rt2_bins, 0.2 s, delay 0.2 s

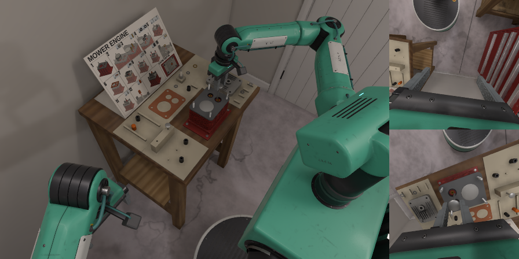R 491 -329 201, 0 0 -100, 17 99 0, 26. L 419 297 330, 0 0 -100, 0 100 0, 110. Base. Camera 181 337 971, 29 -47 -83, -82 -57 4

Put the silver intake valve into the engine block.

0 128 128 128 128 128 128 255 128 128 128 128 128 128 0 128 128 128
